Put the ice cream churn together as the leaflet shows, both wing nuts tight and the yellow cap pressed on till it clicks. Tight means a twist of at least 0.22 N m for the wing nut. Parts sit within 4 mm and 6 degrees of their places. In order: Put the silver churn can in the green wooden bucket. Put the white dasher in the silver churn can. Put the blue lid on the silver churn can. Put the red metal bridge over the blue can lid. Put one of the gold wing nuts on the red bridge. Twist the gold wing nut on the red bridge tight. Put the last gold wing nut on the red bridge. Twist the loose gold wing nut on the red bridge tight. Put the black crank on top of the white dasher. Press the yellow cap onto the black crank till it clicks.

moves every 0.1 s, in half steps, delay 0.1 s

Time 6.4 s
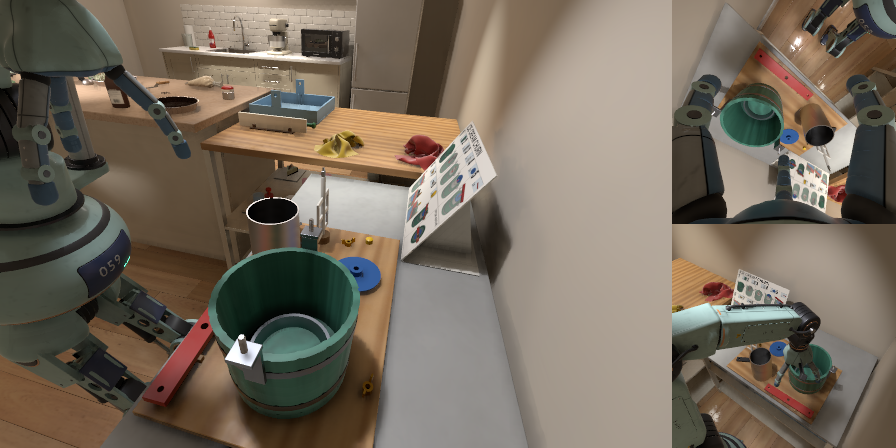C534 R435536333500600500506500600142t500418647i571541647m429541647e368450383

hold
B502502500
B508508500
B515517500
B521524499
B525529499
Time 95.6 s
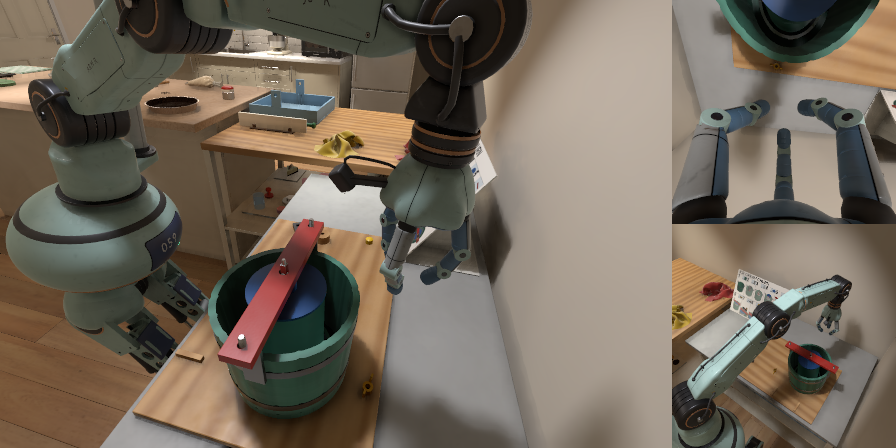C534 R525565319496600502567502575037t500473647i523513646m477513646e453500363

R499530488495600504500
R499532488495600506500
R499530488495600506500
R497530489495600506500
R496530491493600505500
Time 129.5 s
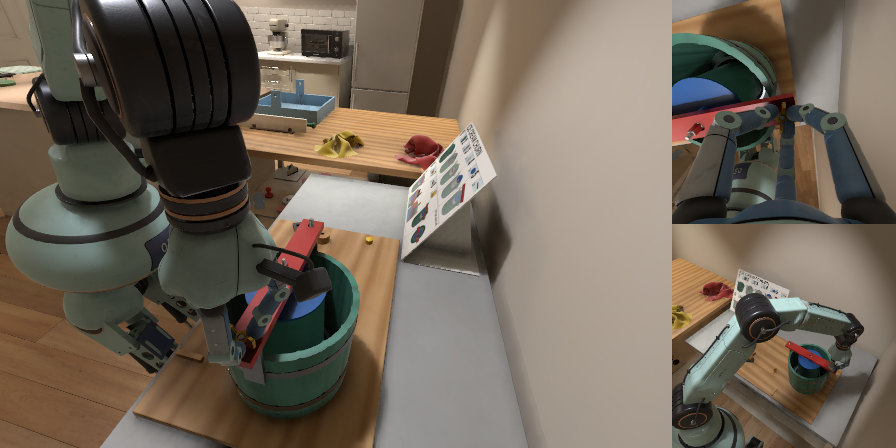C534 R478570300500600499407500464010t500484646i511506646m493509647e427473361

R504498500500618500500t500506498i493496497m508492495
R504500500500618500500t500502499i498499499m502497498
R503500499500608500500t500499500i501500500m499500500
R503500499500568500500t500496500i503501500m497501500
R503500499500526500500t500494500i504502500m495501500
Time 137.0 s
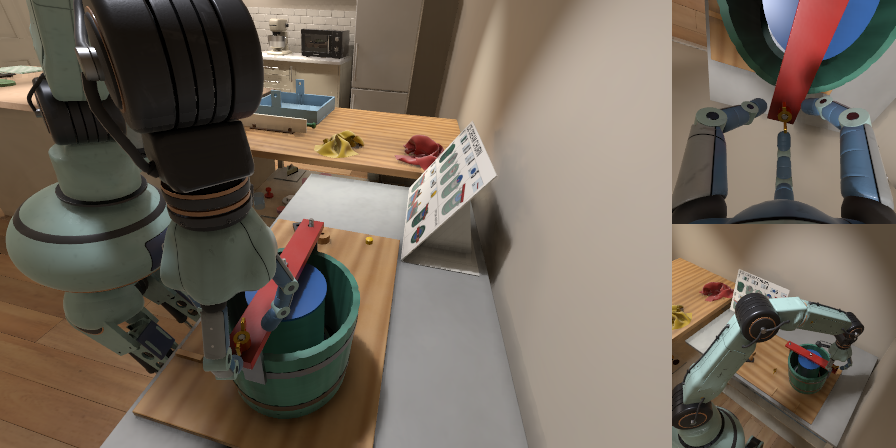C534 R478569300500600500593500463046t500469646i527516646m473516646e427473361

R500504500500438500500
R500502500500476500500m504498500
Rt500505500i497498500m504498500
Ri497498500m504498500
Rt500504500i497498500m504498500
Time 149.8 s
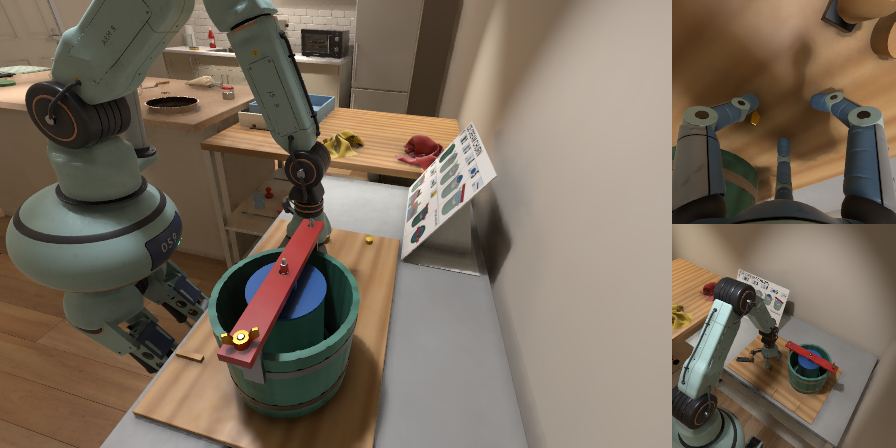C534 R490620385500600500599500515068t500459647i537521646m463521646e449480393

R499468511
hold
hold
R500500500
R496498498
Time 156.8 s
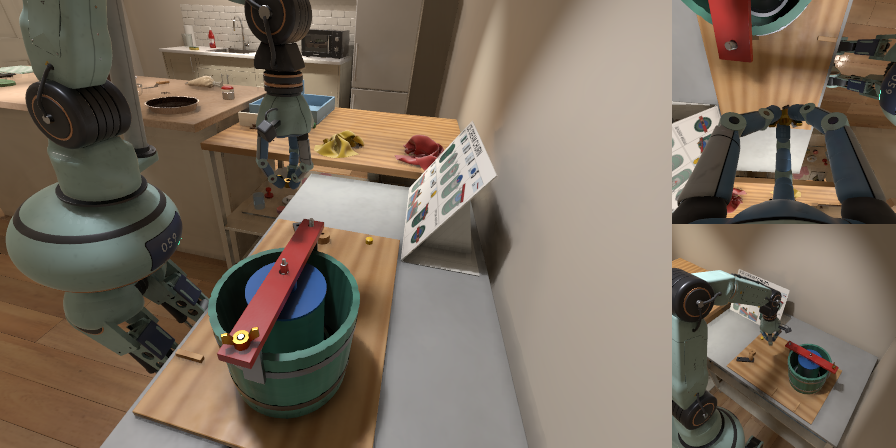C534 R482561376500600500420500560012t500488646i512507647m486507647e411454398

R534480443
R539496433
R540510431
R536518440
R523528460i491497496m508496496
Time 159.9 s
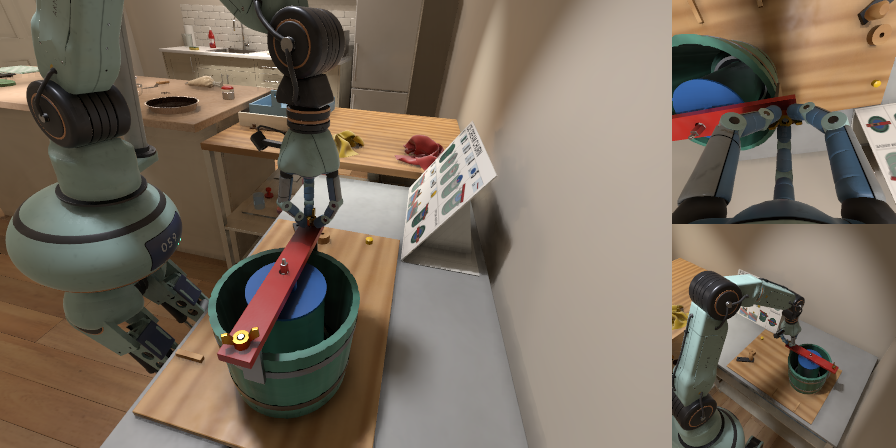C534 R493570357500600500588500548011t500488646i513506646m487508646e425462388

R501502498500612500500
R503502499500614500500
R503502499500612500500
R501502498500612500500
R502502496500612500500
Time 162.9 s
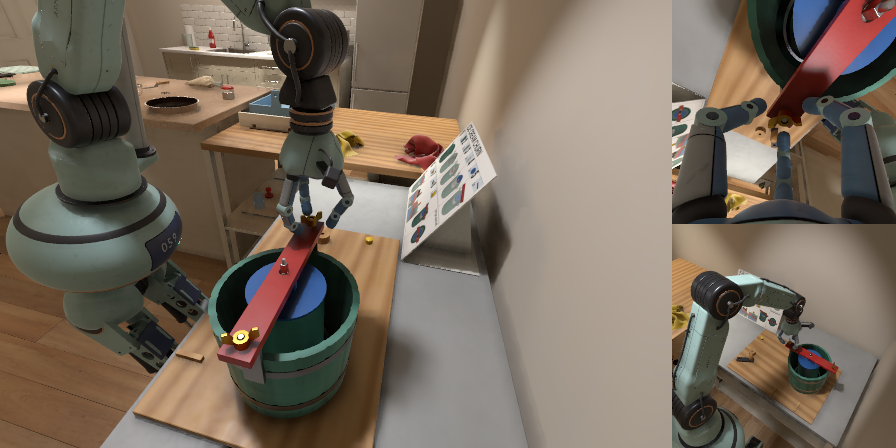C534 R493570357500600500401500511047t500469647i527516647m473515646e426462388

R500496500500390500500
R500500500500390500500
R498500499500390500500
R498500499500390500500
R500500500500388500500
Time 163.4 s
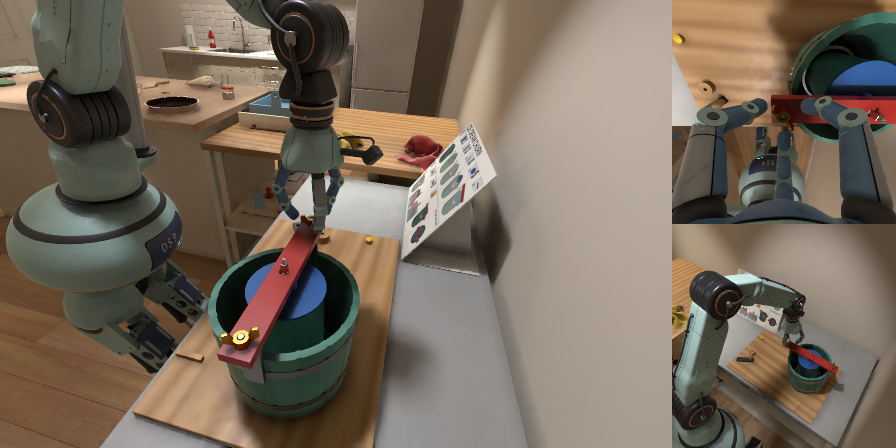C534 R493569357500600500438500421045t500470646i526515647m473515646e425462388

R501502498500390500500
R501502498500390500500
R500500500500390500500
R499500502500390500500
R499500502500392500500
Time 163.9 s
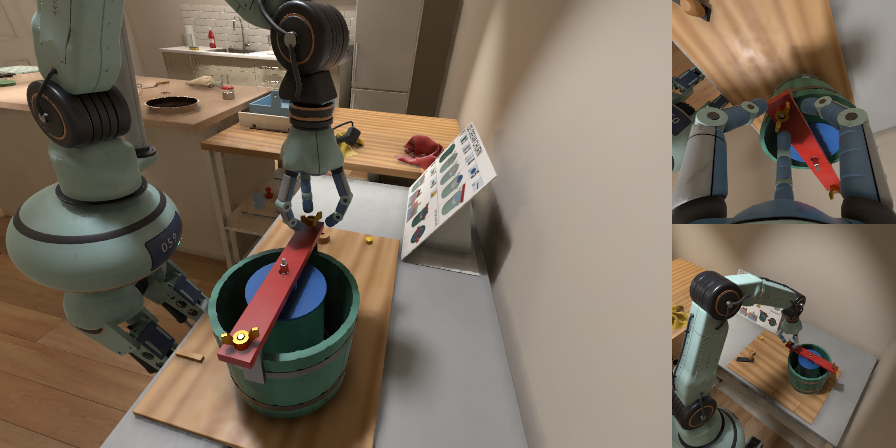C534 R493569357500600500537500407045t500470646i526515647m473515646e425462388

R500500500500390500500
R500500500500388500500
R500500500500388500500
R500500500500390500500
R500500500500390500500
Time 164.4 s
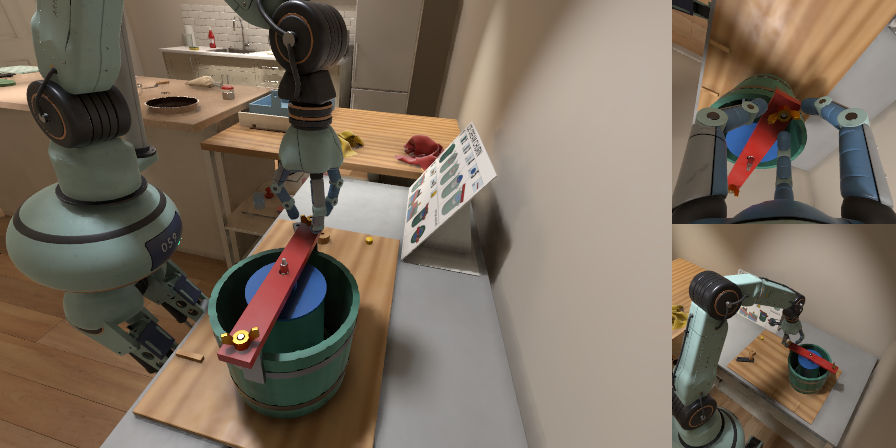C534 R493569357500600500599500484045t500470646i526515647m473515646e425462388

R498500499500392500500
R498500499499390502500
R499500502499388502500
R501500503500390500500
R500500500500390500500
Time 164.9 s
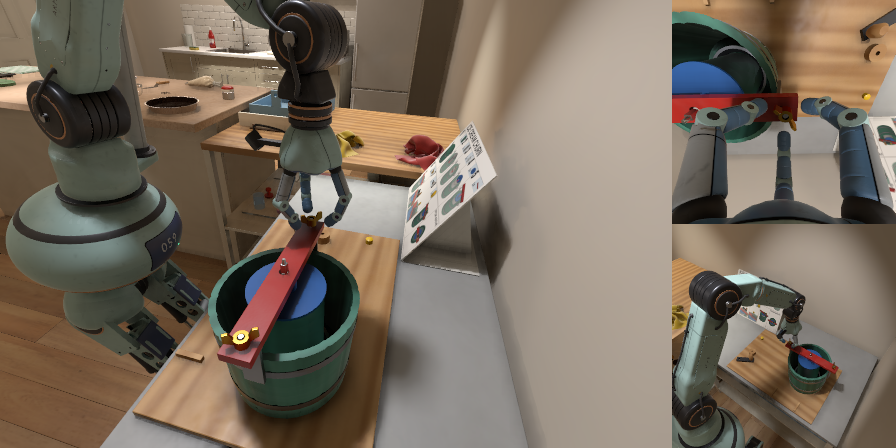C534 R493569357500600500555500583045t500470646i526515647m473515646e425462388

R498500499500390500500t500505500i495497500m504498500
R497504501500390500500
R497506501500398500500i495497500m504498500
R500504500500438500500t500505500i495497500m504498500
Rt500505500i495497500m504498500
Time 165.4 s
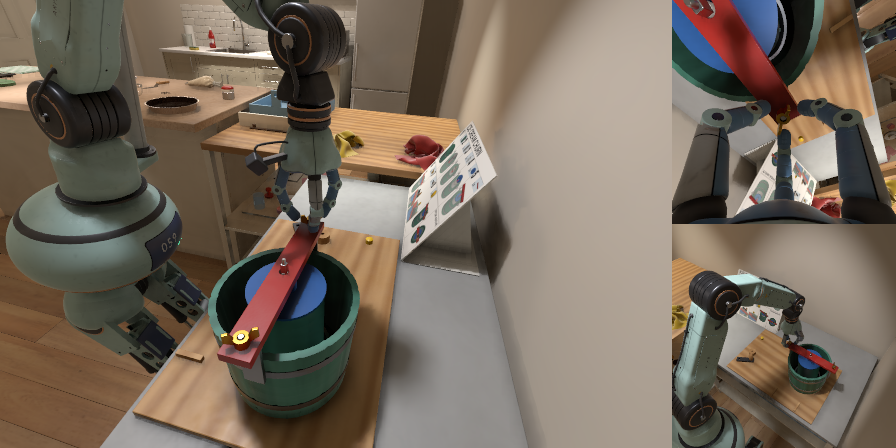C534 R493570357500600500463500593035t500475646i522513647m477514646e425462388

Ri495497500m504497500
R500500500500502500500t500505500i495497500m504497500
R500500500500504500500t500505500i495497500m504497500
R502500501500512500500t500505500i495497500m504498500
R502500501500552500500t500505500i495497499m504498500
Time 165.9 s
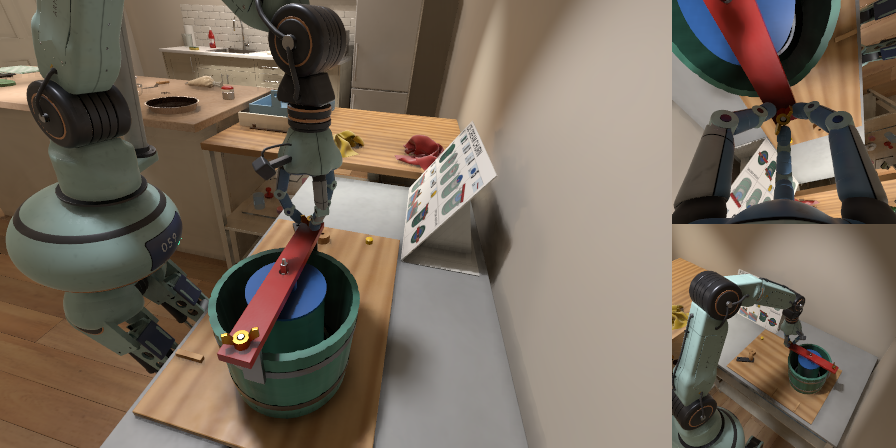C534 R493570357500600500462500593021t500482646i515509647m482510647e425462388

R501500498500594500500t500505500i494497499m505497500
R501500498500616500500t500501500i497498500
R500500500500620500500t500499499i499500499m505495499
R502502501500620500500t500499500m506494499
R501502498500618500500m506494499
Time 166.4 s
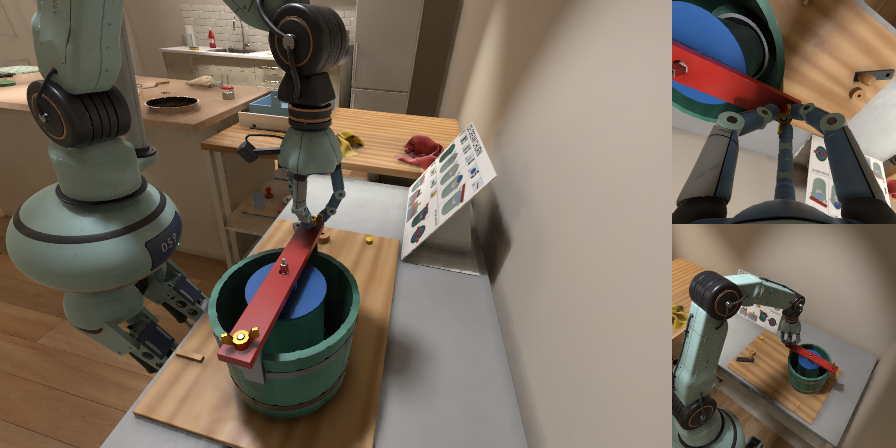C534 R493570358500600500550500586016t500484647i512507647m486511648e425462388

R501500498500620500500m506494499
R499500497500620500500i499500500m506493499
R499500497500618500500m506492498
R498500499500618500500t500502499i499499499m503494497
R497500501502620501500t500506497i494496497m506492495
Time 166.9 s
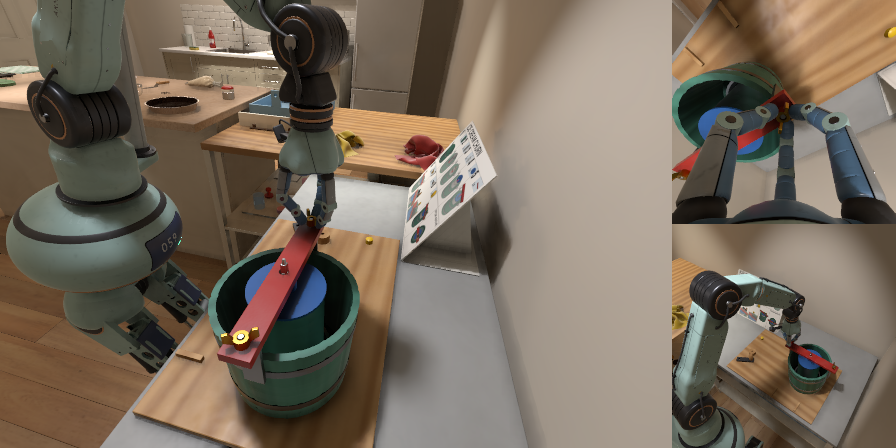C534 R494570357500600500600500505014t500483647i513508647m491510649e425462388

R496498500502618501500t500509496i490494495m510490493
R497498501500620500500t500511495i489493494m512488491
R497498501500620500500
R497498501500620500500m510488492
R499498502500622500500
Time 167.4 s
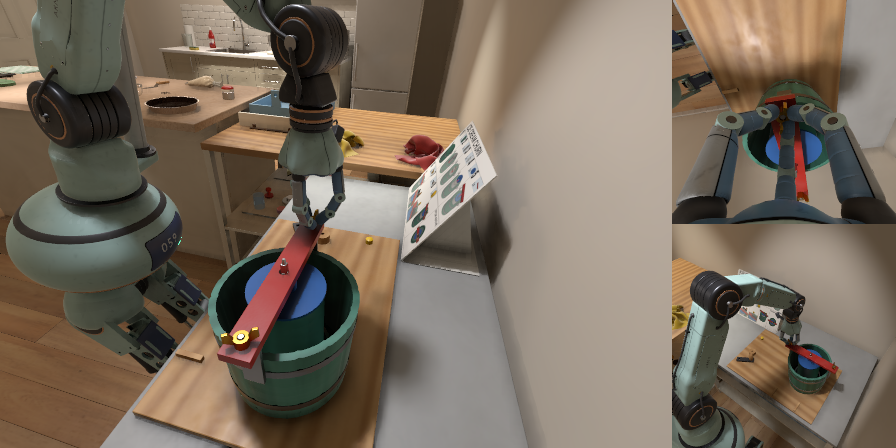C534 R493570357500600500538500408010t500485647i511506646m493510647e425462388

R498498504500620500500m509488493
R501498503500620500500
R501500503500618500500
R502500501500620500500
R502498501500620500500
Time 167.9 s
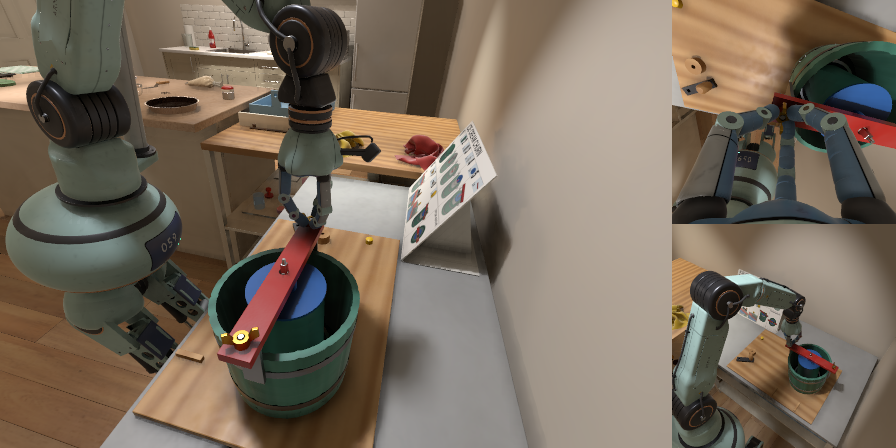C534 R493570357500600500434500425010t500485647i511506646m493510647e425462388

R502498501500620500500t500507497i493495496m508492495
R502500501498620499500t500502499i498498499m502497499
R502500501498610499500t500499500i501501500m499500500
R503500499500570500500t500497500i503502500m497501500
Rt500495500i504503500m495501500
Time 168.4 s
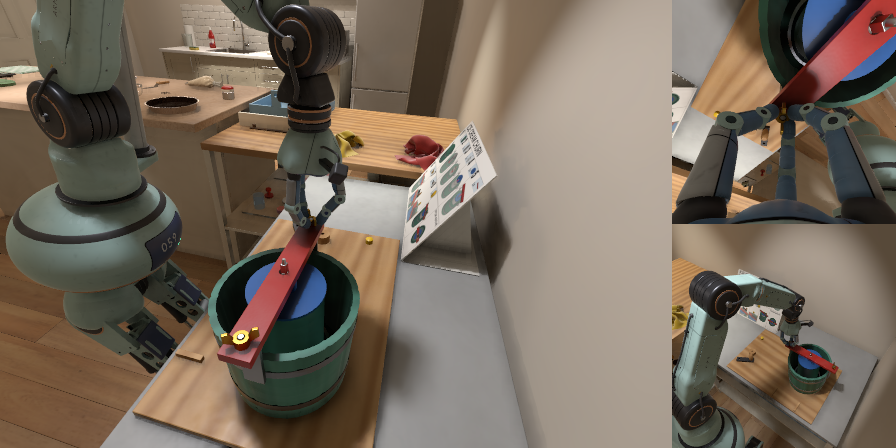C534 R493570357500600500402500520013t500484647i512507646m493512648e425462388

R502500501500504500500t500484500i515508500m480507499
Rt500487500i513507500m478508498
Rm478507497
Rm486501498
Rm498497501
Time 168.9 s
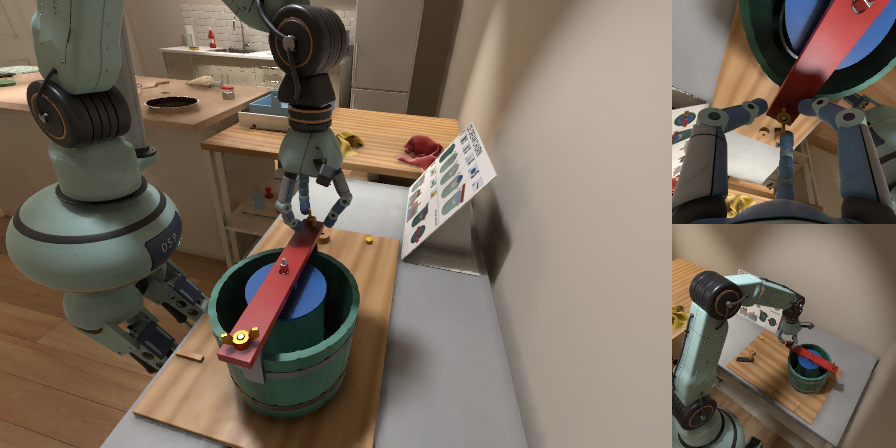C534 R493570358500600500403500525047t500469647i525515646m471520645e425462388

R498500499500476500500m504496502
R498496499500432500500
R499494497500400500500
R499496497500390500500m502499500
R500500500500392500500
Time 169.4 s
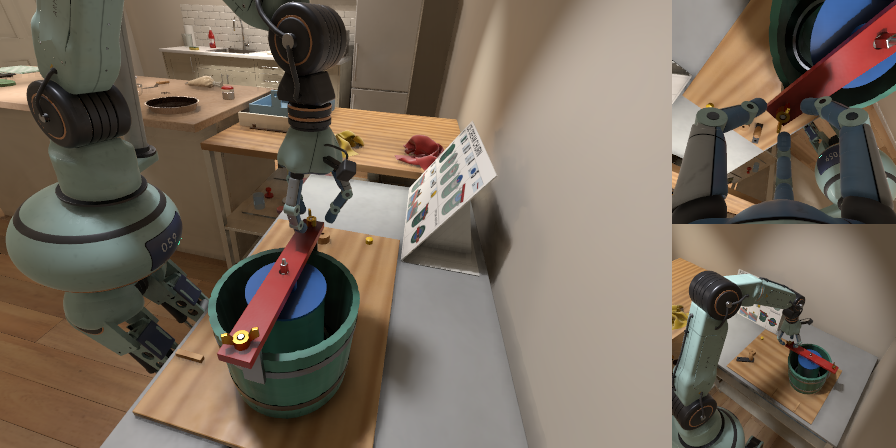C534 R493569357500600500404500472046t500469647i526515646m473516647e425462388

R500500500500390500500
R502500501500390500500
R503500499500392500500
R500500500500392500500
R500500500500390500500
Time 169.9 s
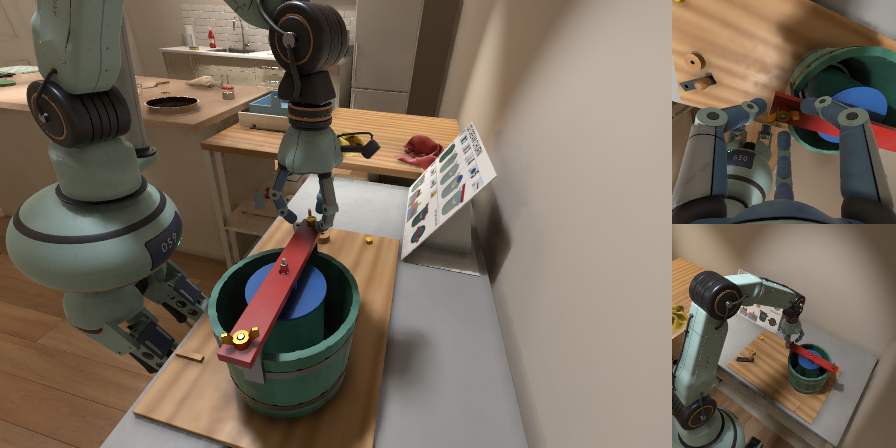C534 R493569357500600500465500406045t500469647i526515646m473515647e425462388

R500500500500390500500
R500500500500390500500
R499500502500390500500
R499500502500392500500
R500500500500392500500
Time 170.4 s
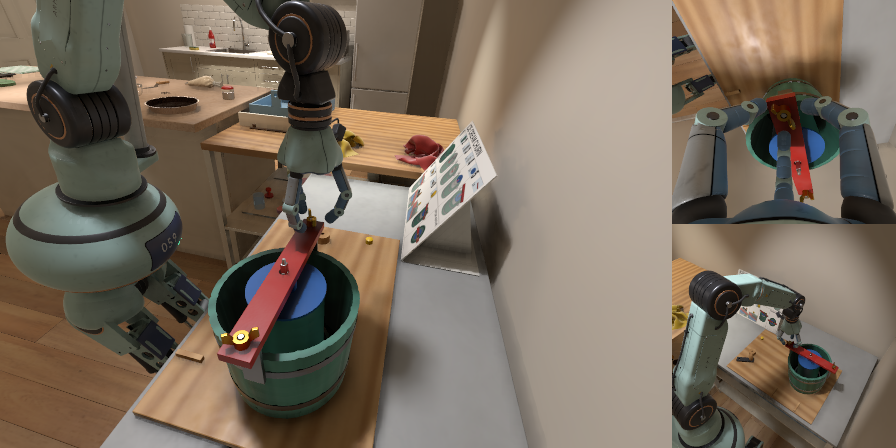C534 R493569357500600500562500422045t500469647i526515646m473515647e425462388

R500500500500390500500
R500500500499390502500
R500500500499390502500
R500500500500390500500
R500498500500390500500
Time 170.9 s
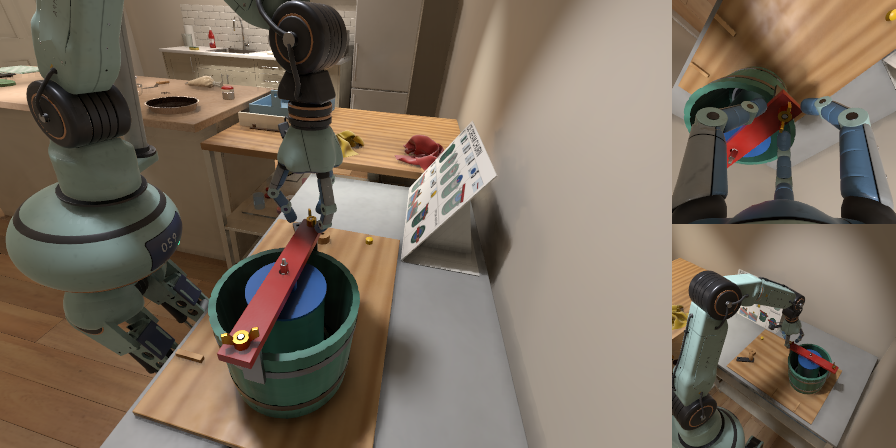C534 R493569357500600500599500513045t500469647i526515646m473515647e425462389

R500498500500390500500
R500500500500390500500
R500502500500392500500
R502502501500390500500
R502500501500390500500
